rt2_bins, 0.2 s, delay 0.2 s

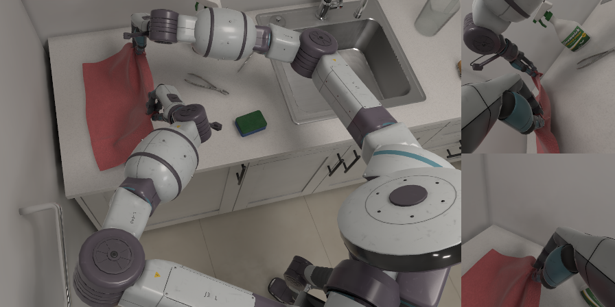R 942 -310 148, 16 17 -97, 73 -69 0, 0, tips 20 45 153, 25 66 155, 5 63 153. L 753 -140 148, 43 17 -89, -71 67 -22, 0, tips 19 -45 154, 26 -66 155, 7 -64 155. Camera 322 365 1300, 13 -40 -91, -86 -50 10

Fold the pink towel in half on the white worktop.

0 121 124 167 136 121 128 255 128 128 128 128 128 128 128 128 128 121 124 167 135 106 135 255 128 128 128 128 128 128 128 128 128
